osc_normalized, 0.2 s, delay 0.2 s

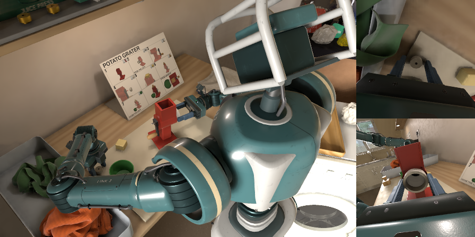R 480 -109 957, 17 99 -1, 99 -17 1, 58. L 521 266 848, 0 -1 -100, 42 -91 0, 50. Base. Camera -185 440 1753, 55 -47 -69, -65 -76 0

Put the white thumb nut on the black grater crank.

[0.000, 0.000, 0.000, 0.000, 0.000, 0.000, 0.18, 0.000, 0.000, 0.000, 0.000, 0.000, 0.000, 0.73, 0.000, 0.000, 0.000]
